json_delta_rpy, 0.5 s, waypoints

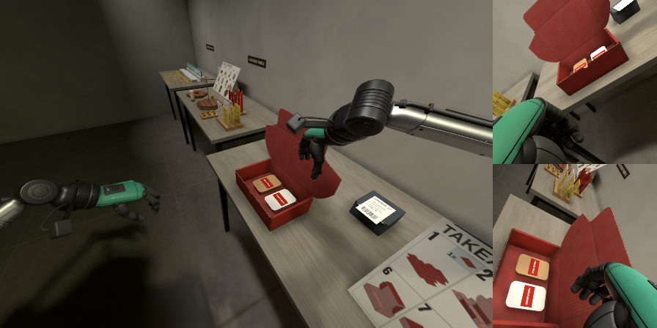R 461 -206 1075, 1 -5 -100, 100 -1 1, 63, tips 15 8 125, 21 87 126, 4 85 125, -13 85 122, -28 88 109. L 438 245 943, 10 -14 -99, -56 81 -17, 21, tips 15 -29 124, 21 -65 125, 4 -65 125, -13 -65 121, -27 -67 109. Base. Head -5 35. Camera 119 -7 1368, 77 -7 -63, -9 -100 1

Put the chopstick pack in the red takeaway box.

{"right": {"position": {"x": -60.3, "y": -91.6, "z": 35.2}, "rotation": {"roll": 0.2, "pitch": 0.2, "yaw": -16.7}, "grip": 0.56, "thumb": {"thumb_x": 0.0, "thumb_y": 7.7, "thumb_z": -0.4}, "index": {"index_x": 0.0, "index_y": -5.9, "index_z": 0.1}, "middle": {"middle_x": 0.0, "middle_y": -2.9, "middle_z": 0.0}, "ring": {"ring_x": 0.0, "ring_y": -4.0, "ring_z": 0.0}, "little": {"little_x": 0.1, "little_y": -4.5, "little_z": -0.3}}, "left": {"position": {"x": -0.5, "y": -0.2, "z": -0.1}, "thumb": {"thumb_x": 0.1, "thumb_y": 0.2, "thumb_z": 0.0}, "index": {"index_x": 0.0, "index_y": -0.3, "index_z": 0.0}, "middle": {"middle_x": 0.0, "middle_y": -0.1, "middle_z": 0.0}, "ring": {"ring_x": 0.0, "ring_y": -0.3, "ring_z": 0.0}, "little": {"little_x": 0.1, "little_y": -0.3, "little_z": 0.0}}}
